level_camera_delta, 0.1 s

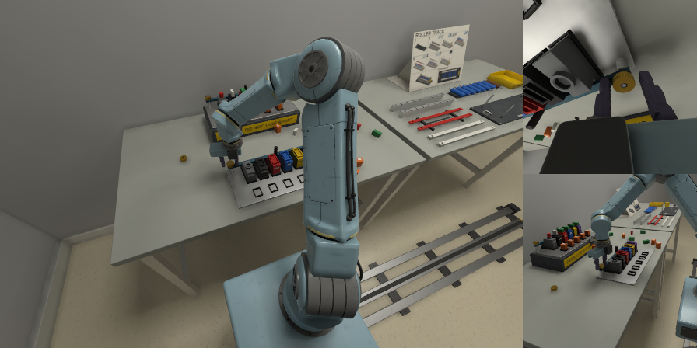R -97 552 518, 1 100 0, -100 1 -8, 38. Base. Head -20 50. Camera 615, 0 77 64, 100 0 0

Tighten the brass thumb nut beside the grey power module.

R496500503500474500462
